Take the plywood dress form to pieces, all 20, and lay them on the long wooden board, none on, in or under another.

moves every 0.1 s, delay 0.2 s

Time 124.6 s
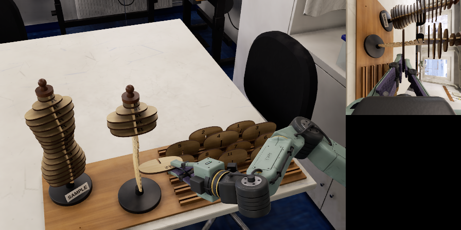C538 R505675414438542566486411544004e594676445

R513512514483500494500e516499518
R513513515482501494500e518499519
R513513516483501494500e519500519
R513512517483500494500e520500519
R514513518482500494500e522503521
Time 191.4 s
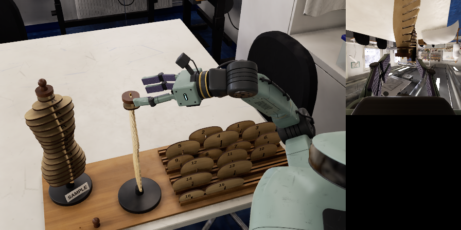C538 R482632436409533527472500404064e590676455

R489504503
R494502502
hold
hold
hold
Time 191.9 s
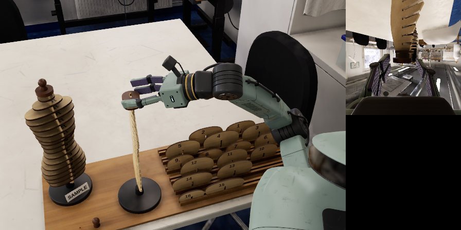C538 R476634438409533527472500404064e587677455

R500500500500500500477
hold
hold
hold
hold
hold
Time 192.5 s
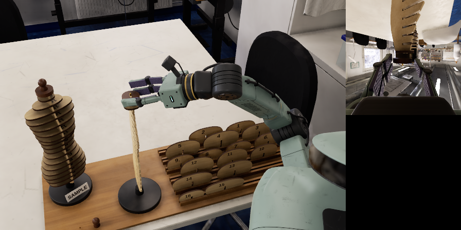C538 R476634438409533527472500404046e588677455

R500495499
R500488499500500500494
R503483501
R508482506
R517487515
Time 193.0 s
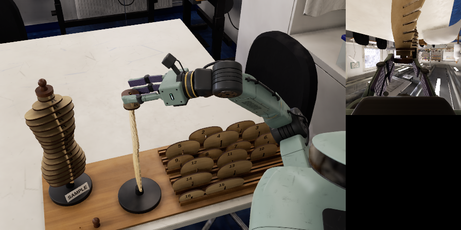C538 R476631438409533527472500404045e587674454

R526494524
R531499529
R533500530
R533500529
R532500529
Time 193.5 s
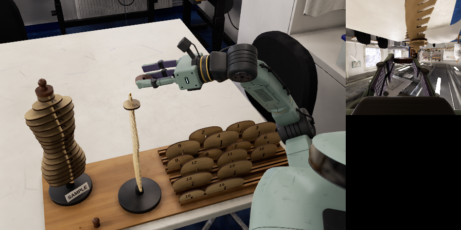C538 R489626449409532527472500404045e596679455

R532500530
R532500529e521511500
R531501527e521509499
R529500526
R520500519
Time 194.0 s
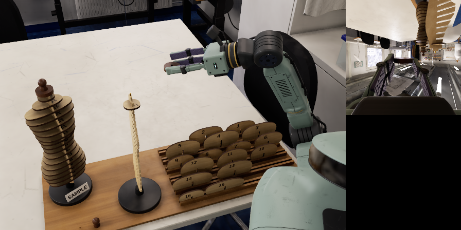C538 R507626465409532527472500404045e607686456

R509500508
R501500501500500500500
hold
hold
R499501500
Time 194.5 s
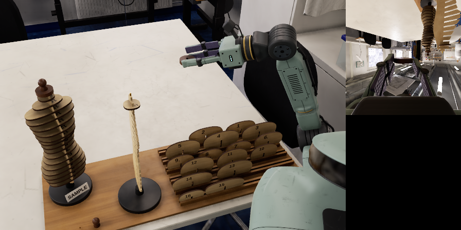C538 R514626471409532527472500404045e610687456

R494505499499500499500
R484513498499500496500e497497500
R473522497498500494500e494495500
R466531496498501492500e490496501
R459541496497502490500e490492500
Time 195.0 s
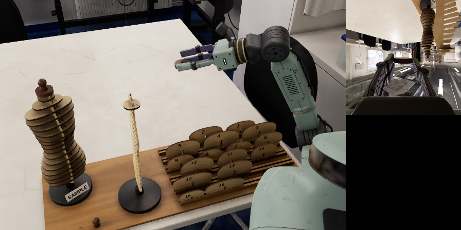C538 R507632470411538526472500404045e608686456

R456550495496503488500e489488499
R457557494496505486500e485488499
R459564494495506485500e483485498
R463569496494508484500e482483497
R470572498493510483500e480483496
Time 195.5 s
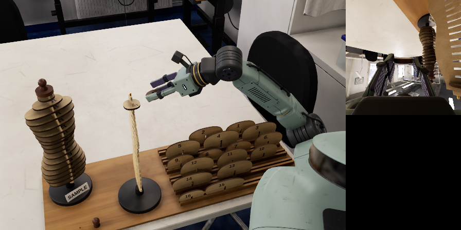C538 R484660468425559528465500406045e600681455

R478573500492511484500e479484496
R485572502492511484500e479487496
R492566504492511486500e481490496
R498560506492512488500e483494497
R503554507493511489500e486494497
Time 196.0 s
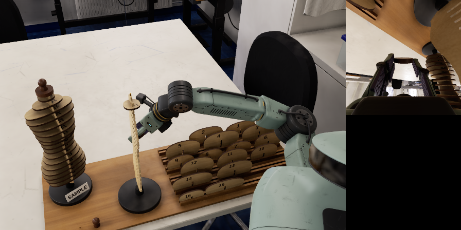C538 R473699468452582530447500415045e589673453

R506543507494509491500e490496498
R506531506495507494500e494499499
R504520504497504496500e496501500
R502509502499502498500e498500500
R501502500e500500500
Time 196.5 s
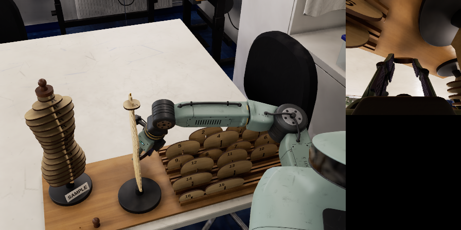C538 R475721472469591527435500424045e584672453

Re501498499
hold
hold
R500506500e500511504
R500512500e500520507
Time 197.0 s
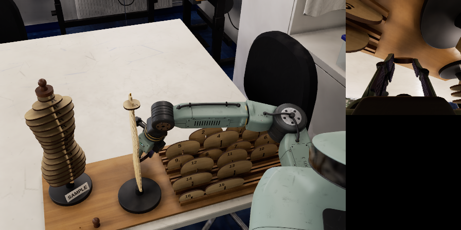C538 R475722472469591527434500425045e584672453

R500513501e500517506
R500511500499500499500
R501508499495500495500
R502506499491500490500
R502505499490500488500
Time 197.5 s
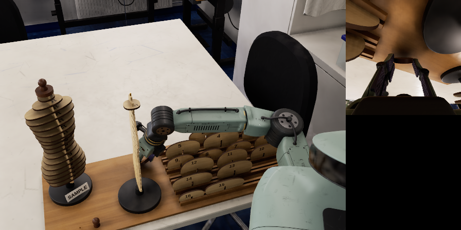C538 R475727472472593524434500425045e582679455

R501505499491500489500
R501506499492500490500
R500506499492500490500
R500506499492500490500
R500505499493500491500
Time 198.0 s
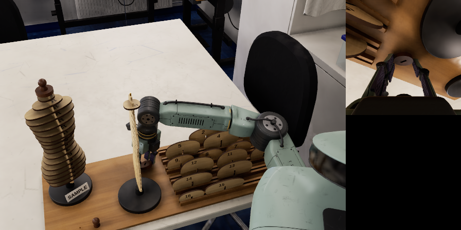C538 R476730471492599507434500425045e570681453

R500503499496500495500e487501496
hold
hold
R500501500
hold
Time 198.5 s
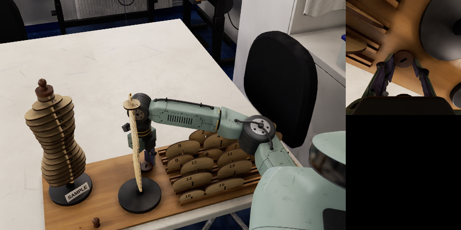C538 R476731471500600500434500425045e563681451

hold
R500501500500500500515
R500500500500500500513
R500500501
hold
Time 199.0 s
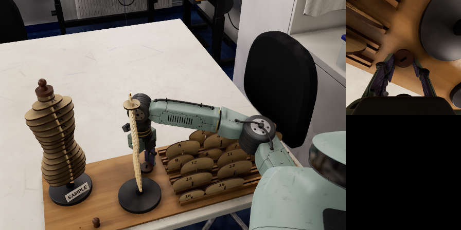C538 R476731471500600500434500425052e564682452

hold
hold
R500494500
R500484500
R501472499501500501500e500486496
R503461499502499504500e508478496
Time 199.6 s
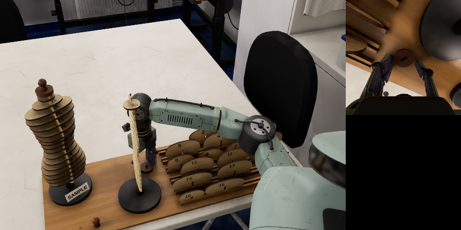C538 R476729471500600500434500425058e563680451

R506455498504498508500e520476498
R508453495507497512500e533476500
R510453493510496515500e539486504
R511453491510496516500e539496506
R511454489509496516500e534502506
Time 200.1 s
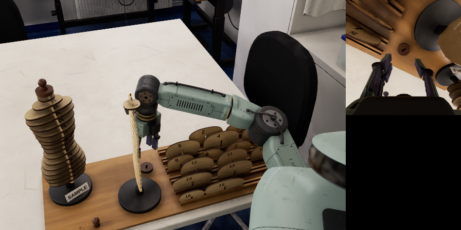C538 R479706469486599509437498422058e576669451

R511455488509496516500e531505505
R512456486509496515500
R511456484509496515500
R511457482509496516500
R511457480510496516500e528497497
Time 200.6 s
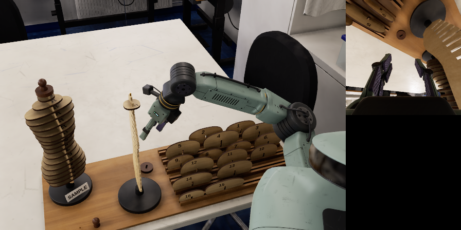C538 R485681462456586525444495417058e594669452

R510458479510496516500e525497496
R509459477509495516500e521499497
R509459475509495516500
R509460474509496516500
R507461472510496515500
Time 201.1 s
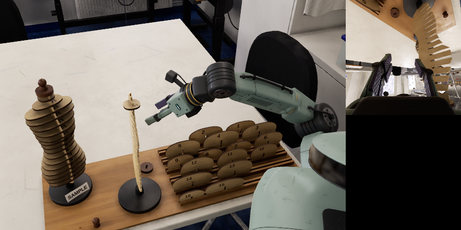C538 R491657450430562535453496412058e607668450

R506461469510496515500
R501464470508496513500
R495472474505497509500e497488495
R493483483502499505500
R494493492
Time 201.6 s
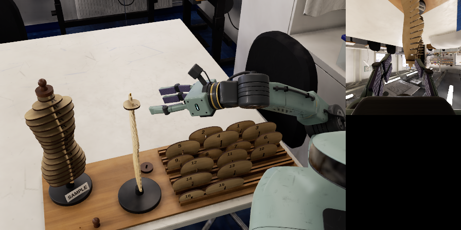C538 R494636434414535538460500408058e610665448

R497499499
hold
hold
hold
R493503502500500500504
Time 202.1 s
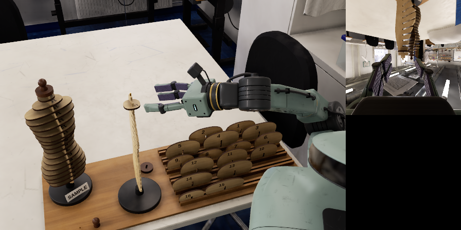C538 R491633431413533538460500408058e608663448

R486506504
R483507505e483507506
R484506505e477512509
R484506506e482509507
R485506506
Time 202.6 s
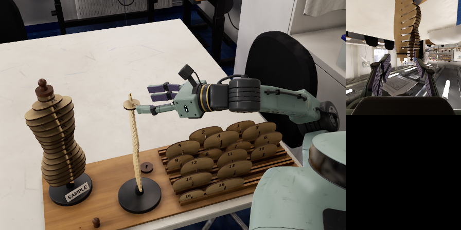C538 R485636433413533538460500408062e601666450

R485506506
R486505506
R490504504
R495502502
hold
